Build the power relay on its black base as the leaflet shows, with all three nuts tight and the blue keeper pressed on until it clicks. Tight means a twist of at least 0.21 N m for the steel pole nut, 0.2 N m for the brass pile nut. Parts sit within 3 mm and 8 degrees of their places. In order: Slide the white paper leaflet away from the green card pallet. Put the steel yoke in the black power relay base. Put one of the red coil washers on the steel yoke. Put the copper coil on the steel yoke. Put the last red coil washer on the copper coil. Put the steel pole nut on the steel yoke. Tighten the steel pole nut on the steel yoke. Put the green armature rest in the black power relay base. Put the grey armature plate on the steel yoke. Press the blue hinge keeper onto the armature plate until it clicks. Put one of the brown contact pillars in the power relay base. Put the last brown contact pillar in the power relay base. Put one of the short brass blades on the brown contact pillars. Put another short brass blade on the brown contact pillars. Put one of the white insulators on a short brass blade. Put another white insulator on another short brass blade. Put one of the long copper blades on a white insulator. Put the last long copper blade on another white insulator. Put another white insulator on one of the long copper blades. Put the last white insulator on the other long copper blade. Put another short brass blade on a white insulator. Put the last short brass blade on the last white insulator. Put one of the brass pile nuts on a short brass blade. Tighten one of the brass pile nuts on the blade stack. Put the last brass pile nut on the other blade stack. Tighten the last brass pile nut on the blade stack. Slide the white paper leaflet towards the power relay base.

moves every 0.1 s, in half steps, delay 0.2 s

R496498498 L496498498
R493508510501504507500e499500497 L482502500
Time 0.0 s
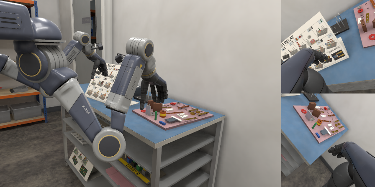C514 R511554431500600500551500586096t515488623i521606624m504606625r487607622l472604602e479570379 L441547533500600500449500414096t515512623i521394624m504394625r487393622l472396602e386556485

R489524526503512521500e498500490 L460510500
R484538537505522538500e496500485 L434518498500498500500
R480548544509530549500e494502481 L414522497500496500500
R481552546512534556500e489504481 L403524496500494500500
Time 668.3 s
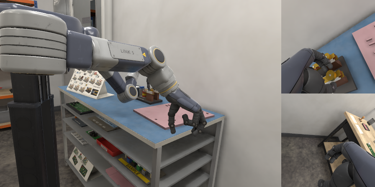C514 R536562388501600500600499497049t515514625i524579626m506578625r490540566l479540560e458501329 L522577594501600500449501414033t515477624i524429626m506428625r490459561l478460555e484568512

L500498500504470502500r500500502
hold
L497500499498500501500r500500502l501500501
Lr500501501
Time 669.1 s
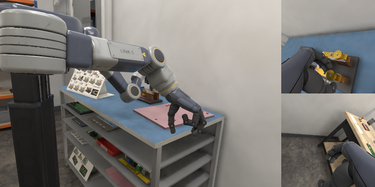C514 R535562388501600500600499497049t515514625i524579626m506578625r490540566l479540560e458501329 L523577594500600502492502400032t515477624i524430626m506430625r490460566l479461559e487566509

L497500499500524500500t500495499i499502499m500502499
L497502502500556500500t501484496i499508498m500507497r500500498l500499499
L496500501497590499500t503473489i498514495m500512494r500500497l500500497
L496498501499606498500t503470487i498516494m500514494
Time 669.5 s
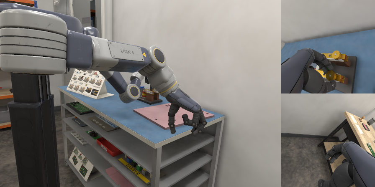C514 R536562388501600500600499497049t515514625i524579626m506578625r490540566l479540560e458501329 L523577594500600502475502403022t515471624i524435625m506434625r490460566l479461559e485567510

L497498502499610498500m500514494r500500497l501500497
L498498501499612498500t502473488r500500497
L498498501501612497500t502474489i497513495l501499498
L500498500501610497500t502476490i497512496m499512495r500500497l500500498e502456585
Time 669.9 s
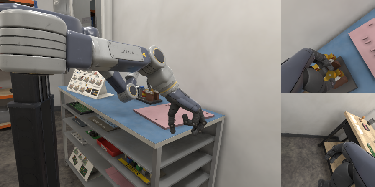C514 R535562388501600500600499497049t515514625i524579626m506578625r490540566l479540560e458501329 L522577595500600500408500460017t516468623i525437625m506435624r490460562l479461555e483566524

L500496500499608498500t502478492i498511497m499511496l500500498
L498496501499572498500t502479492i498510497m500509496r500499497l500500498
L498496501500528500500t501480493i498509497m500508497l500499498
Lt500482494i498509497m501507497
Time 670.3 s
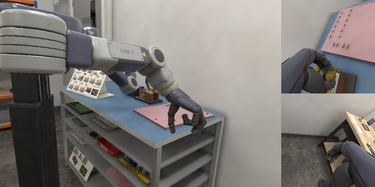C514 R535562388501600500600499497049t515514625i524579626m506578625r490540566l479540560e458501329 L522577595501600500404501528017t516469623i524437625m505436624r490460559l479460553e483557540

Lt499483494r499499498
Lt499486496i499507498m500506498l500499499
L499496498500494500500t500494498i499503499m500503499r500499500
L499496498500486500500t501500500i500499500m499500500r501501501l500500501
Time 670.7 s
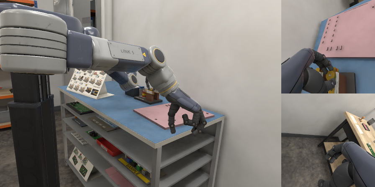C514 R536562388501600500600499497049t515514625i524579626m506578625r490540566l479540560e458501329 L522577595501600500406501534018t516469624i524436625m506436624r490458557l479459552e483556541

L499498498502452499500t501501500i500498500m500498500l500501501
L499498498502410499500t501502500i500497500m500497500
L498498497500390500500t500503500i500496500m500495500e507544411
L499498496500384500500t500505500i500495500m500496500r499500503l501501502
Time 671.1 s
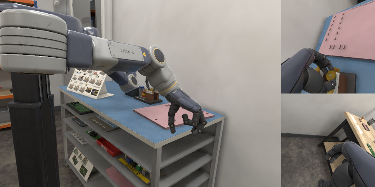C514 R536562388501600499600499497049t515514625i524579626m506578625r490540566l479540560e458501329 L522577595501600501400501507022t516472624i524434625m505435624r491459558l478460552e483562532

L499500496500382500500t499505500m500496500r499500504l501501504
L499500498500382500500r500501504l500501503
L498500501500384500500r500500505
L498500501501386502500m501499500r500500504l500500503
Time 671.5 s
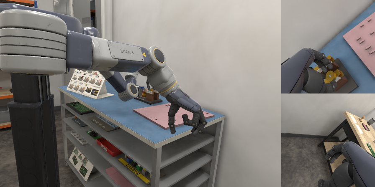C514 R536562388501600500600499497049t515514625i524579626m506578625r490540566l479540560e458501329 L523577594501600501431501428032t516477624i524430625m505430624r490460561l479461555e484568514

L500498500501422502500m501500501l501500504
L500496500503470501500r500500502
L496500501501494502500
L496500501
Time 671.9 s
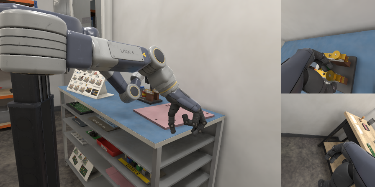C514 R536562388501600500600499497049t515514625i524579626m506578625r490540566l479540560e458501329 L523577594501600502492502400034t516478624i524429625m506429625r490460565l479461559e487566509

Lt499499501i499502501m500503500
L498500501500504500500t499496501i499504501m500505500
L497500499500508500500i500505500m500505500
L497500499500514500500t500494500i500506500m500505500
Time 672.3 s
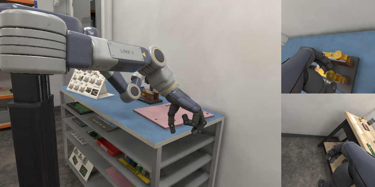C514 R535562388501600500600499497049t515514625i524579626m506578625r490540566l479540560e458501329 L523577595500600502492502400032t515477624i524430626m506430625r490460566l479461559e487566509

L496500501500524500500t500495499i500504499m500502499
L496502501498556501500t501485496i499508498m500507497r500500498l500500499
L494502499498590501500t502478492i498512496m499510495r500500497l500500497
L497498499500606500500t502476491i498514495m499511495
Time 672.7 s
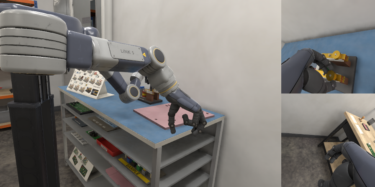C514 R536562388501600500600499497049t515514625i524579626m506578625r490540566l479540560e458501329 L523577595500600502475501403022t515471624i524434626m506435625r490460566l479461559e485568511

L497498499499610498500t502476490i498515495m499512495r500500497e499486559
L498498501499612498500t502475490i498516495m500513495r500500497l501499498
L498496501499612498500l501499498
L498496501499612498500t502477491i497514495r500500497l501499498
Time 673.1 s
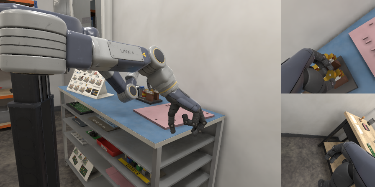C514 R535562388501600500600499497049t515514625i524579626m506578625r490540566l479540560e458501329 L522578595500600501413500450017t516468623i524436625m505436624r490460562l479461556e484565523

L497498499501608497500t502479492i497512496m501510496r500500497l500500498
L497496499501572497500t501483494i497510497m501508497l500500498
Lt501486496i498508498m501506498r500499497l500500498
L496496498500504500500t501488496i498508498m500505498l500499498
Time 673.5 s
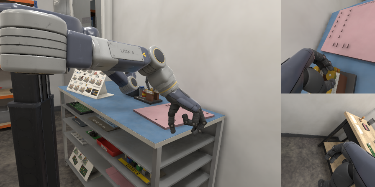C514 R536562388501600500600499497049t515514625i524579626m506578625r490540566l479540560e458501329 L522577595502600500404501529017t515468624i524436625m506437625r491460559l479460554e483557540

Lt500490497i498507498
Lt500492498i499506499m500504499r499499499
L496498498500494500500t500497499i500503499m500502499
L496498498500486500500t500501500i501500500m501500500r500500501l500501501
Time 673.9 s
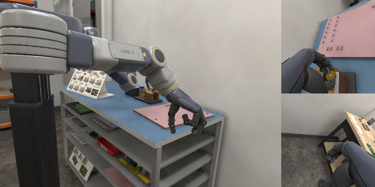C514 R536562388501600500600499497049t515514625i524579626m506578625r490540566l479540560e458501329 L522577595501600500406501534018t515469624i524436626m506436625r491459557l479459552e482557541

L498498497500452500500t500502500i500498500m500498500e511520459
L498498497500410500500t501503500i499497500m500497500
L498500497500390500500t501504500i499496500m500496500
L499498498501384502500t501506500i499494500m500494500r500500502l500500502
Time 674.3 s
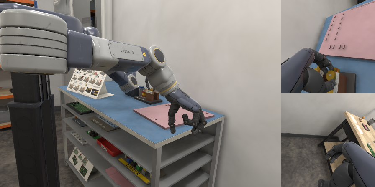C514 R535562388501600499600499497049t515514625i524579626m506578625r490540566l479540560e458501329 L522577595501600500400501507022t514471624i525434626m506434625r490459558l478460552e484562532

L499498498501384502500r500502503l500501504e503526416
L500498500500384500500i500498499m500498500r500501506l500501503
L500500500500384500500
L500498500503386501500l501500502
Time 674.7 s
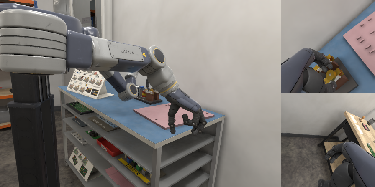C514 R536562388501600500600499497049t515514625i524579626m506578625r490540566l479540560e458501329 L522577594501600500440500420034t515477624i524428626m506428625r491460561l478461556e484568514

L501496502504424502500r500500502
L501496502504470502500
Lr499500502l500500502
hold
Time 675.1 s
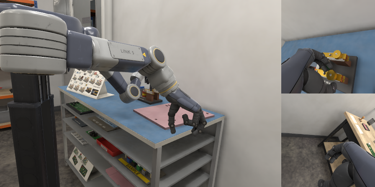C514 R536562388501600500600499497049t515514625i524579626m506578625r490540566l479540560e458501329 L522577595500600502491502400034t515478624i524429625m506429625r491460564l479461557e487566509

hold
Ll500500501
L500500500
L500502500
